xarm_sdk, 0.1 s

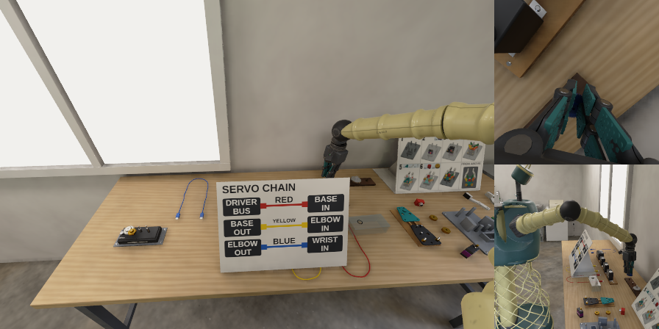R 817 -470 892, 2 1 -100, 91 40 2, 12. Base. Head -6 37. Camera 137 -10 1493, 79 -8 -60, -10 -99 0
arm.set_servo_cartesian([817.3, -470.4, 892.0, 179.0, 0.0, 113.9])
arm.set_gripper_position(93)
base.move(0.0, 0.0, 0.0)
head.move(-6.0, 36.9)

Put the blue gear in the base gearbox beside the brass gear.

arm.set_servo_cartesian([814.8, -468.8, 897.3, 178.9, 0.1, 113.9])
arm.set_gripper_position(65)
head.move(-5.9, 36.9)
